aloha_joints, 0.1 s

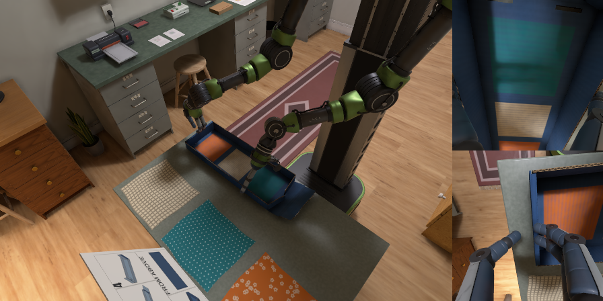R joints 17 16 69 -39 -73 -102, 539 -434 68, 0 0 -100, -5 100 0, 21, tips 0 -20 146, 12 18 146, -12 18 146. L joints -38 16 62 -34 -50 -124, 523 -61 29, 2 -1 -100, 100 5 2, 126, tips 0 104 126, 12 -104 128, -12 -104 127. Torso joints 788. Base. Camera 1009 341 950, -40 -50 -77, -72 69 -7
[-0.655, 0.272, 1.090, -0.585, -0.867, -2.158, 1.00, 0.000, 0.104, 0.126, 0.012, -0.104, 0.128, -0.012, -0.104, 0.127, 0.300, 0.281, 1.198, -0.686, -1.281, -1.782, 0.16, 0.000, -0.020, 0.146, 0.012, 0.018, 0.146, -0.012, 0.018, 0.146, 0.788, 0.000, 0.000, 0.000]

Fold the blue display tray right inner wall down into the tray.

[-0.656, 0.280, 1.060, -0.596, -0.855, -2.143, 1.00, 0.000, 0.096, 0.133, 0.012, -0.103, 0.127, -0.012, -0.102, 0.129, 0.301, 0.295, 1.141, -0.694, -1.250, -1.756, 0.17, 0.000, -0.020, 0.146, 0.012, 0.019, 0.147, -0.012, 0.019, 0.146, 0.787, 0.000, 0.000, 0.000]
